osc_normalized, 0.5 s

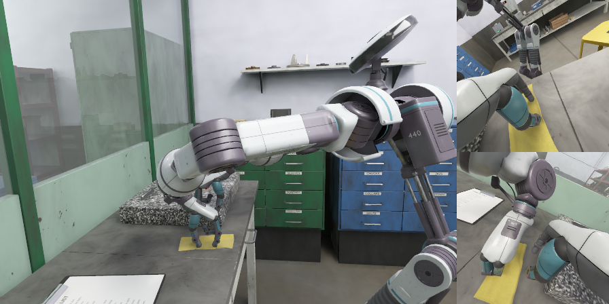R 482 496 946, -14 14 -98, 68 73 1, 21, tips 22 29 153, 22 87 155, 9 54 92. L 407 556 861, -5 3 -100, 56 83 0, 20, tips 21 -30 153, 22 -87 155, 9 -54 93. Camera -532 1104 1401, 80 -56 -19, -58 -81 -4

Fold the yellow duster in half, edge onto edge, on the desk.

[-0.058, 0.055, -0.052, 0.002, -0.002, 0.141, 0.64, 0.000, 0.000, 0.000, 0.000, 0.000, 0.000, 0.000, 0.000, 0.000, -0.001, -0.011, 0.151, 0.002, -0.005, -0.083, 0.62, 0.006, 0.000, 0.000, 0.000, 0.000, 0.000, 0.000, 0.000, 0.000]
